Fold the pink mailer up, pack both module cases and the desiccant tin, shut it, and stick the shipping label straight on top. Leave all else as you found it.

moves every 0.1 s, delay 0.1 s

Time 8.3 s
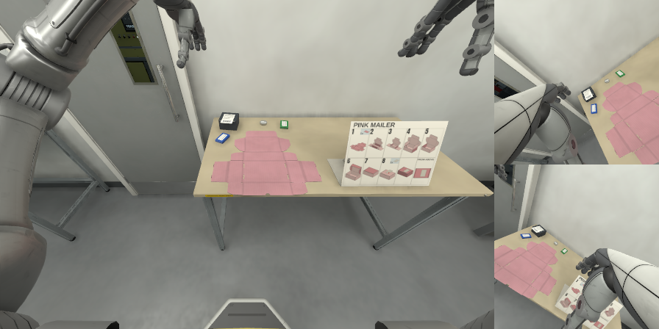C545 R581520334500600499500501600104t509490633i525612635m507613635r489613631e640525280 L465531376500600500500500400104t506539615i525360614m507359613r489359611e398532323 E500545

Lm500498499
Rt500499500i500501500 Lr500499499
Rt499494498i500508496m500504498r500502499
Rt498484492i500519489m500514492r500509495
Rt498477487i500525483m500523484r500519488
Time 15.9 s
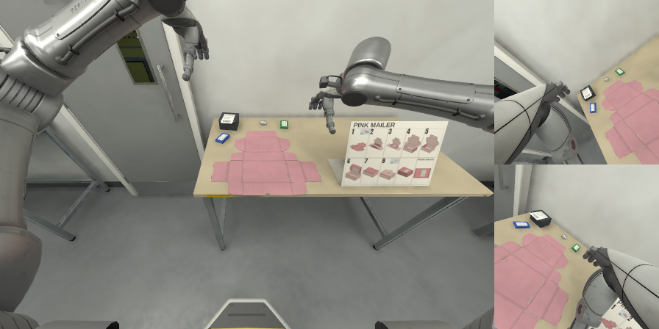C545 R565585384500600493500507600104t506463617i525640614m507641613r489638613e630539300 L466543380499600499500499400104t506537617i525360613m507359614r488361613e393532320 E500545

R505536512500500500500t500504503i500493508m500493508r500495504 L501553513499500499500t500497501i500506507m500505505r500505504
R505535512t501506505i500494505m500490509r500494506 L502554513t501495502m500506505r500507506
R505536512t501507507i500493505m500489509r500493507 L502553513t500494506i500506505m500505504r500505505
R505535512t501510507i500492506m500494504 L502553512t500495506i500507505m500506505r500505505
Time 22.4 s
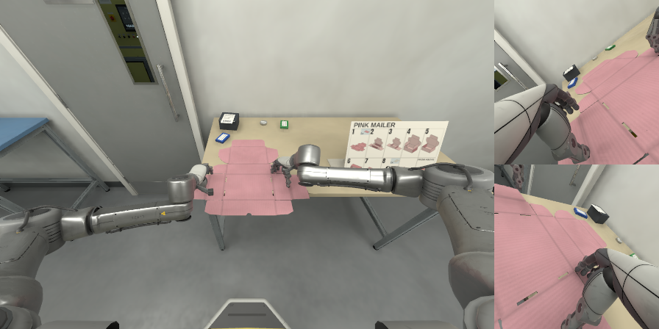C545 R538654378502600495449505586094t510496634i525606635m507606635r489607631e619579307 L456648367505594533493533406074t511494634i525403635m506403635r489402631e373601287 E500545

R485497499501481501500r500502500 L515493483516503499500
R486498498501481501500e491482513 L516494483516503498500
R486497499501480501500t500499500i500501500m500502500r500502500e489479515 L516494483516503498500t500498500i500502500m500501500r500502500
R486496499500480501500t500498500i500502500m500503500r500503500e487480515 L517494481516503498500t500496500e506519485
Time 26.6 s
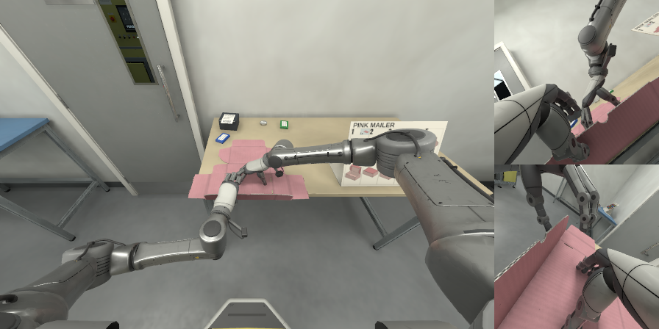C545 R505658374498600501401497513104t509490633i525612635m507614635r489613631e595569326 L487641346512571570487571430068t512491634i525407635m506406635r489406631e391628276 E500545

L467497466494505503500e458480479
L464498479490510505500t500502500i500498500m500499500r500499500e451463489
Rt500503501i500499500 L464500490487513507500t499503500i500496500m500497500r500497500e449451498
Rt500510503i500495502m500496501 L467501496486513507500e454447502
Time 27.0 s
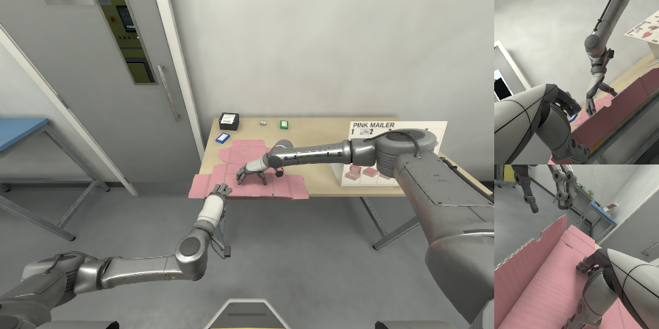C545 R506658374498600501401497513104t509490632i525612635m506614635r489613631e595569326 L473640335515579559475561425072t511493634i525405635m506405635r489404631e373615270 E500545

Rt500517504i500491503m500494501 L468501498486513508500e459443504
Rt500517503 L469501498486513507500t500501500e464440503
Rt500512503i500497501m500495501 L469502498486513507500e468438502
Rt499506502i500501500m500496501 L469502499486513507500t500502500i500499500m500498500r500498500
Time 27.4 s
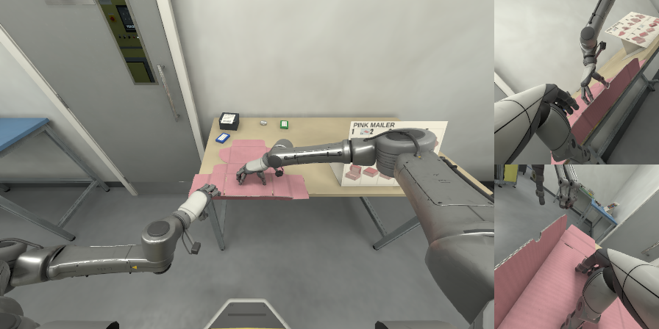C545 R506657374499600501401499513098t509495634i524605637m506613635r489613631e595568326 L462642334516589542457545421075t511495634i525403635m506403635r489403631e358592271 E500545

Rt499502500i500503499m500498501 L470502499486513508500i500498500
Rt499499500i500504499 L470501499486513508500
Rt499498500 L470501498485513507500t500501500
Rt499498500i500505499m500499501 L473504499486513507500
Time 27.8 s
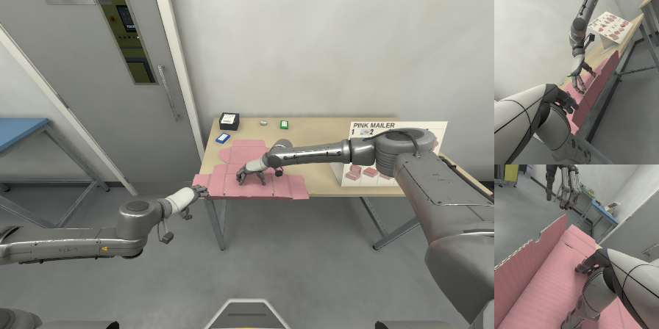C545 R506658374499600501401499513098t509495634i524607637m506613634r489613631e595569326 L450643333511597522439524424078t511496634i525401635m506402635r489401631e351569271 E500545

Rt499497499 L486517499489510505500
L500529500492507504500
L505524499
Rt499497499i501503499
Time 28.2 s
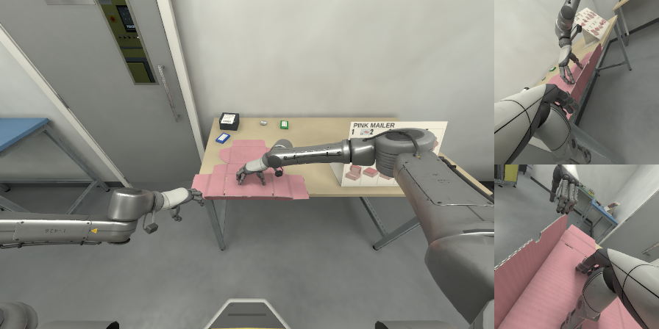C545 R505658374499600501401499513100t509494634i524609636m506612634r489613631e595569326 L445652332507600506429509431079t511496634i525401635m506402635r489401631e353565277 E500545

hold
Rm500500501
Ri500503499
hold
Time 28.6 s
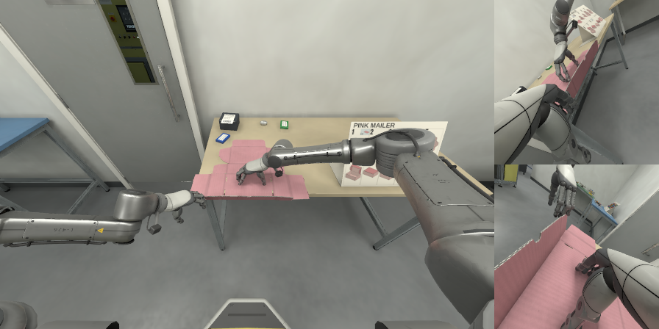C545 R505658374498600501401498513101t509493634i525609636m506612634r489613631e595569326 L445652332507600506428509431079t511496634i525401635m506402635r489401631e353565276 E500545

L502500501
L503500501
hold
L501500500
hold
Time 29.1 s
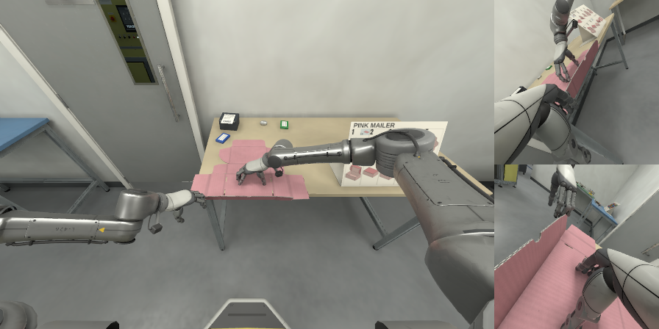C545 R505658374498600501401498513102t509493634i525609636m506613634r489613631e595569326 L445653332507600506428509431079t511496634i525401635m506402635r489401631e353566277 E500545

hold
L504494512500499500500
L506490524500497500500e510493521
L509490532500491500500
L510493532500485500500t500502500i500498500m500497500r500498500
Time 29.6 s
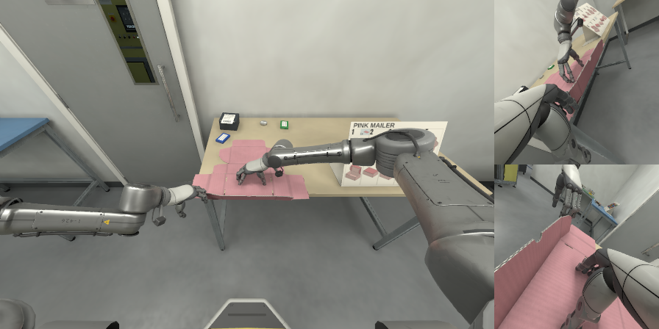C545 R505658374498600501401498513102t509493634i525609636m506613634r489613631e595569326 L447650342506600506435509425079t511497634i525401635m506402635r489401631e356564283 E500545

L515496526500481500500
L521499519500480501500m500496500
L527500512500480501500t500502500i500498500m500495500r500498500
L530500508501481501500t500502500m501495500
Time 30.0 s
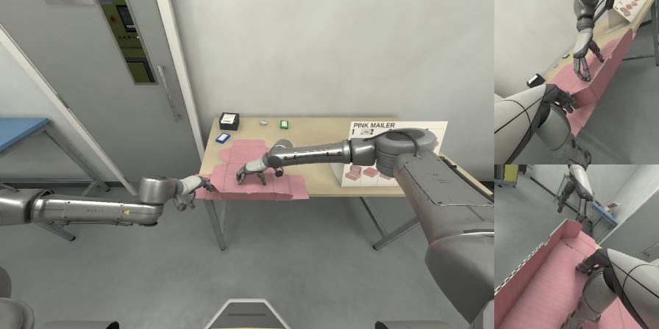C545 R506658374498600501401498513102t509493634i525609636m506613634r489613631e595569326 L454649349504600507455508411084t511499634i525399635m506399636r489399631e363573291 E500545

L532500503501481500500e530529527
L534499501501482500500t500499500i501501500m500501500r500501500
L534499499501486501500t500497500m500501500
L532499498500491501500t500489501i500505501m500503500r500504500
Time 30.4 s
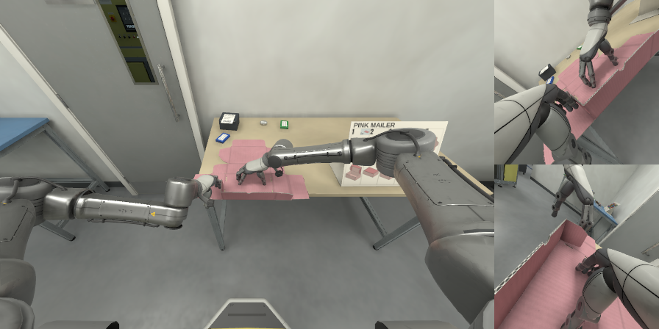C545 R505657373498600501401498513102t509493634i525609636m506613634r489613631e595568326 L468649350502600509479509403083t511498634i525400636m507397635r489399631e374584301 E500545

L525500498500495501500t501478500i500511501m500507500r500505500
L518500498t501477499i500513500m500508500
L513499499t501475496i500516499m500510499r500505500
L511499500t501479494i500517497m500514498r500507500
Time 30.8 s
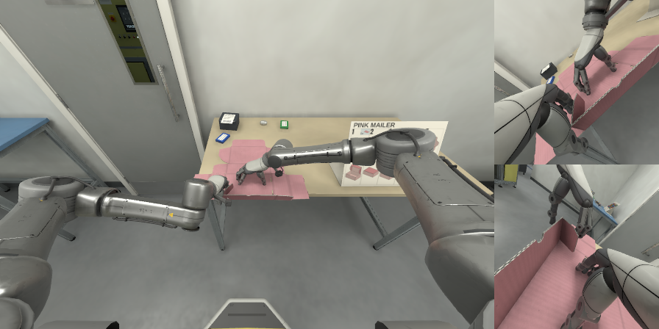C545 R505657373498600501401498513102t509493634i525609636m506613634r489613631e595568326 L475649349502600508482509402046t515473633i524415636m507406635r489404631e382589306 E500545

L508499501t498513500i501498499m500507500r500508500e507499506
L507499502t497516502i501496500m500506501r500510500e505498505
L506499502t497516503i501494501m500503501e505500504
L505500502t500501501m500501500r499500500e504500504
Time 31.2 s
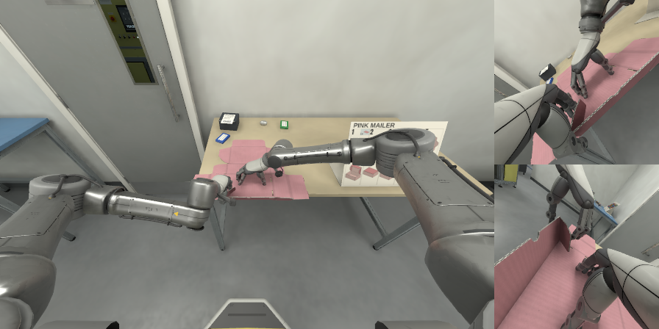C545 R505658373498600501401498513102t509493634i525609636m506613634r489613631e595569326 L478649350502600508482509402050t513482634i525416635m507416635r489415631e385589308 E500545

L504499502t501495500m500502500r500501500
L504499502m500505500r500504500
L503499502t501495500r500509500
L502499503t501495500m500505500r500510500
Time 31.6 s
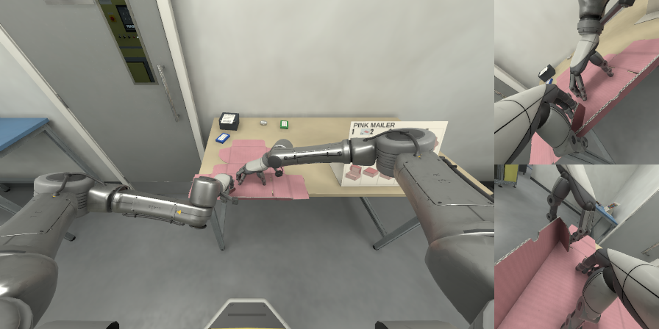C545 R505657373498600501401498513102t509493634i525609636m506613634r489613631e595568326 L479649351501600509482509402043t514477634i525415636m507420635r489420631e386589309 E500545

L502499503t501493500m500505500r500510500
L502499503t500502500m500506500r500505500
L503499503m500508500r500505500
L503499503m500505500r500505500
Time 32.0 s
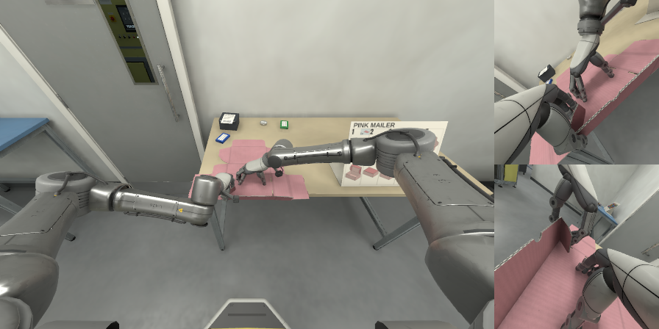C545 R505657373498600501401498513102t509493634i525609636m506613634r489613631e595568326 L480648353501600508482509402040t514477634i525415636m507428635r489429631e387589310 E500545

Lm500505500
Lt500495500i500503500m500501500r500497500
Lt501486498i499507499m500502499r500495500
Lt501483497i499508499m500502499
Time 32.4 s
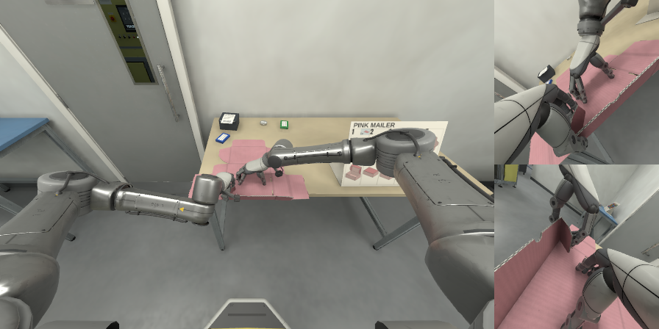C545 R505657373498600501401498513102t509493634i525610636m506613634r489613631e595568326 L480648353502600508482509402031t515473634i524419635m507432635r489428631e387589310 E500545

L498500500t501487497
L496500500t500489497i500508499m500505499r500503500
L495500499t499494498r500504500
L495500499t499498500i500503500m500502500r500502500
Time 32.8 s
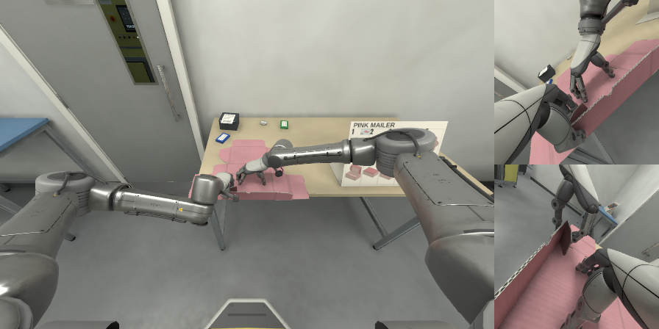C545 R505657373498600501401498513102t509493634i525610636m506613634r489613631e595568326 L478648353502600509482509402017t516464632i524426634m507437634r489431631e386589309 E500545

L494500499500501500500t499501500i500498500m500498500r500498500
L493500500r500498500
L491500500500502500500i500498500m500498500r500498500
L489500500500504500500
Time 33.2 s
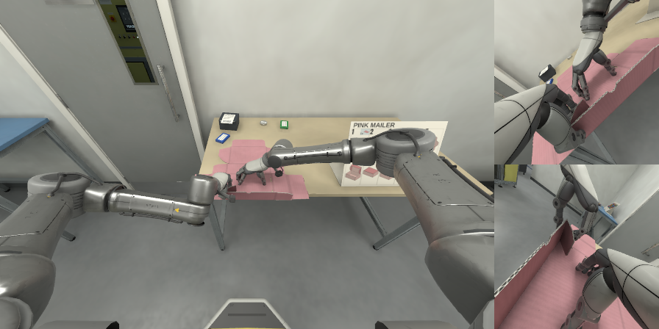C545 R505657373498600501401498513102t509493634i525610636m506613634r489613631e595568326 L476649353502600509480509402022t516466632i524423635m507435634r489429631e383588307 E500545

L488500500500505500500t500499500
L487500500500505500500t500501500i500498500m500498500r500498500
L484500500500506500500t499505500i500494500m500494500r500495500e483486491
L480500499500508500500t499503500i500497500m500497500r500497500
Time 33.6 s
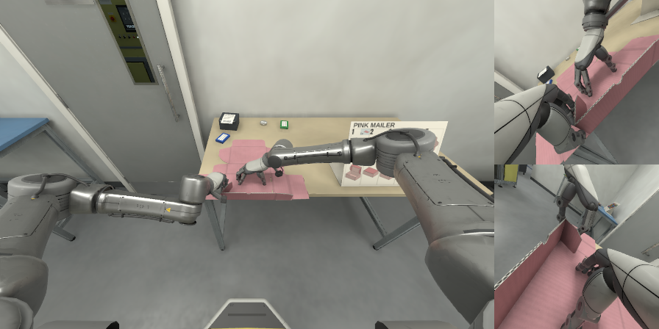C545 R505658373498600501401498513102t509493634i525610636m506613634r489613631e595569326 L469649353502600509472509405029t515469632i524418635m507431634r489425631e377584304 E500545

L476500498500509500500t499504501i500496501m500495501r500496500
L475497498500509500500t499508501i500494500m500490501r500492500
L474480498500506499500t498512501i500491500m500485501r500489500
R503505498499501498500 L475463499500503499500t498514501i500489500m500485501r500488500
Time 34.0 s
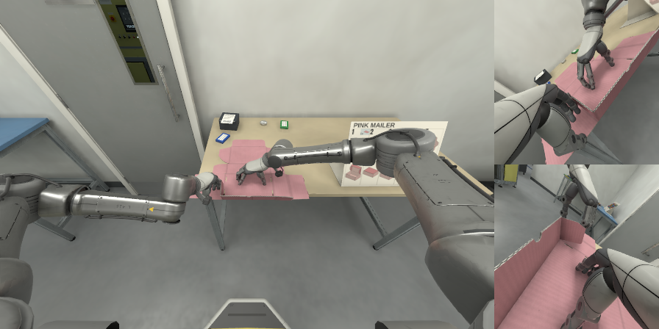C545 R505658373498600501401498513103t509492634i525610636m506613634r489613631e595569326 L459644352504600509462509408050t514480634i524410635m507418635r489415631e368576297 E500545

R503496496499505498500 L480464507505505496500t498514500i500489500m500487500r500489500
R503487493499511498500 L486477517510508493500m500491500e483486480
R502486492500516498500 L489489523512510490500t499505500i500498500
R500492490500518499500t500498500i500503499 L490493524513511489500i501501500
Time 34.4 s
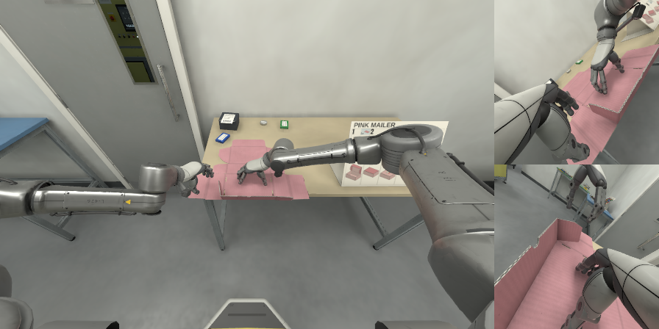C545 R506654371501600500404501526103t509491633i525610636m506612635r489613631e598565324 L454635358513597519455523414071t512491634i524401635m507407635r489406631e360568288 E500545

R500498489500520500500 L491496524514512489500i501502500
R500500489500520501500 L491497525514511490500i500503500
R501500490500520501500 L492498525514511490500i500503500
R501500491500520500500 L492498525514511489500i500503500
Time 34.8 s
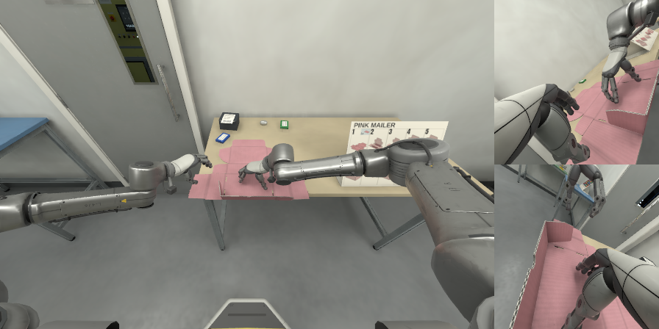C545 R506653368500600499414500552104t509490633i524611635m506612635r489613631e604576319 L451633369530590533446544428070t512492634i525405635m507406635r489406631e357578280 E500545

R502499491500520500500 L492499526514511489500
R501499491501519500500 L491500527514511489500
R501499494501512500500 L493505533514510490500
L496511540512509491500
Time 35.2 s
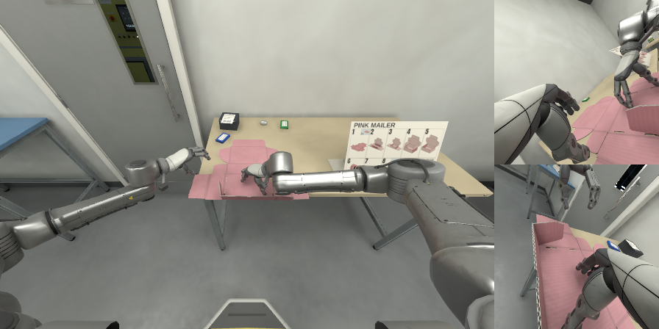C545 R506653365500600500430500572104t509490633i524611635m506612635r489613631e605585315 L448633384550575543444566450069t512492634i525406635m507406635r489406631e364599276 E500545

R501500499500501500500 L503521546508505494500
R501501499 L510529546
L520534536
L525534523500499500500
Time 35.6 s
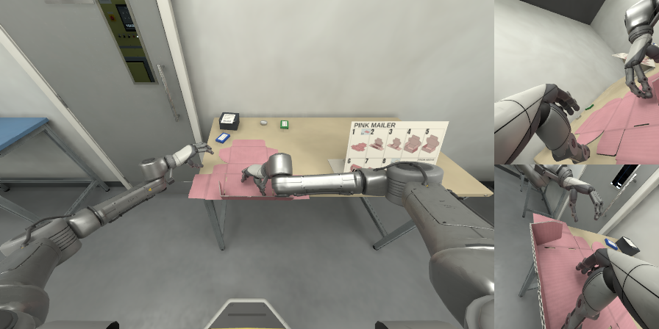C545 R506654364500600500431500572104t509490633i524611635m506612635r489613631e605586314 L451643399555571544445571456069t512492634i525406635m507406635r489406631e381610287 E500545

L519523510
L509509502
hold
L500499499
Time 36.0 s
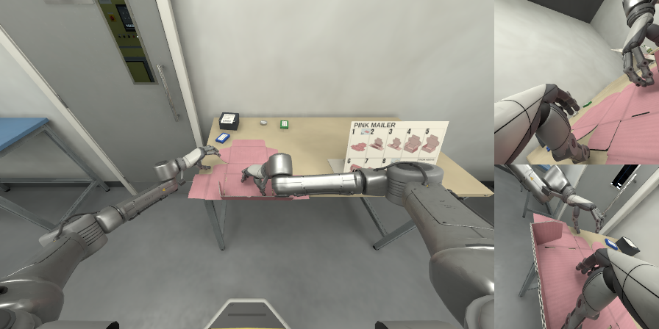C545 R506653364500600500430500572104t509490633i524611635m506612635r489613631e605586315 L456649402555571545445571455069t512492634i525406635m507406635r489406631e387614290 E500545

hold
hold
R501500499
R502500499 L500498498
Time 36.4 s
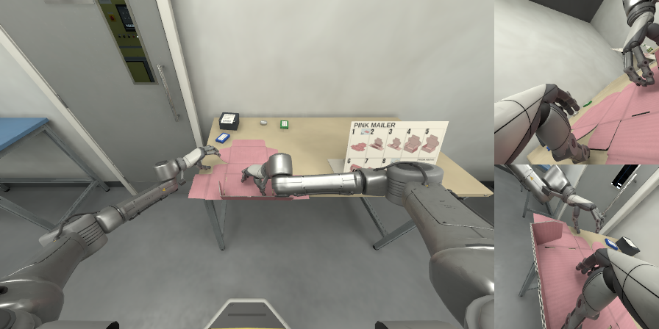C545 R506654364500600500430500572104t509490633i524611635m506612635r489613631e605586314 L456649402555571545445571455069t512492634i525406635m507406635r489406631e387614290 E500545

hold
hold
hold
R500507499
R500513499
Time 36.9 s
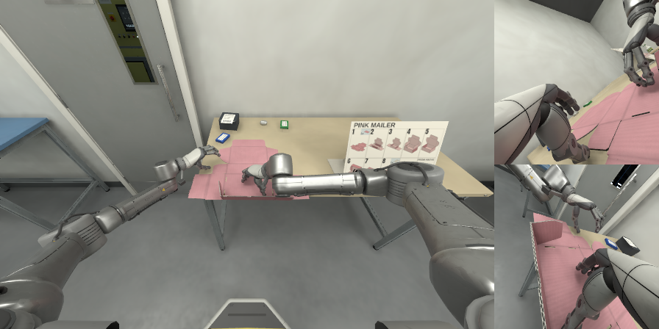C545 R506655365500600500430500572104t509490633i524611635m506612635r489613631e605587314 L456649402555571545445571455069t512492634i525406635m507406635r489406631e387614290 E500545

R500513498504500500500
R501508497508500500500
R501504495512500500500m500501500
R501502495514500500500
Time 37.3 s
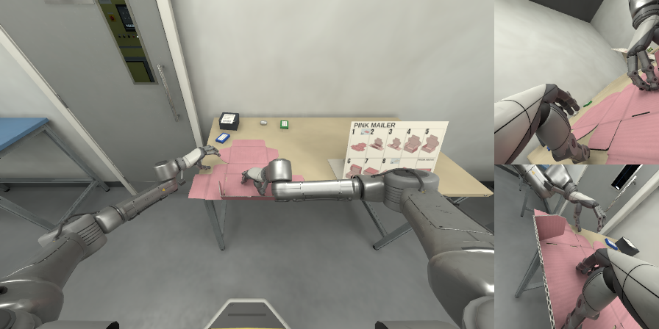C545 R506658365500600507430495572104t509489633i524611635m506612635r489613631e606593311 L456649402555571545445571455069t512492634i525406635m507406635r489406631e387614291 E500545

R501502495516500500500
R502503495516500500500
R502503496511500501500m501501500
Rt500502501
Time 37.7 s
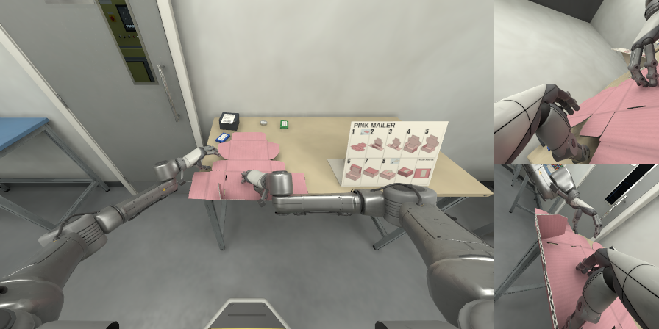C545 R506657364501596528430481569104t509489633i524611635m506613635r489613631e607602305 L456649402555571545446571455069t512492634i525406635m507406635r489406631e387614291 E500545

Rt500502501
hold
Rm500499501 L502499500
Rt500503501 L510499500
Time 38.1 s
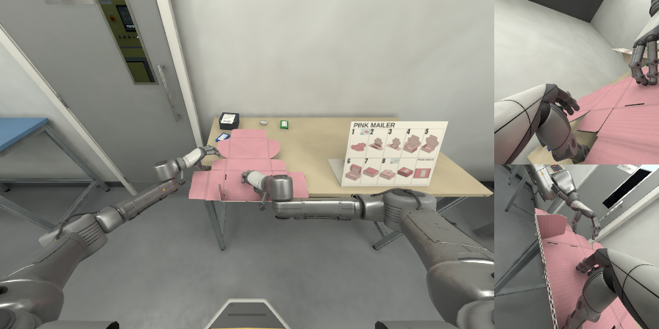C545 R506657364501596529430480569104t509489633i524611635m507613635r489613631e607602305 L456649403555571545446571455069t512492634i525406635m507406635r489406631e387614291 E500545

L518500500
L523500499
R502504500500500501500m500499500 L523500499
R501504501495500501500e499492506 L515499499
